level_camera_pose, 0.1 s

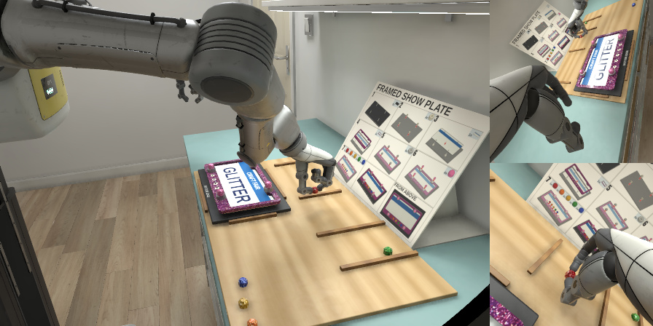R 142 444 840, 1 100 0, 92 -1 38, 3, tips 18 38 122, 18 68 123, 7 48 68, -11 45 62. L -195 289 1234, 0 100 0, -84 0 54, 18, tips 16 -27 122, 17 -75 124, 7 -47 80, -11 -43 72. Base. Camera 500, -3 39 92, 100 7 0
R536611460501600500592499538003t500500500i500500500m500500500r500500500 L451572559500600500416500554018t500500500i500500500m500500500r500500500 B500500500

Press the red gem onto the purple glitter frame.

R526606466501600500592499539000t500505498i501494498m500501499r500501500 Li499500500m500500501
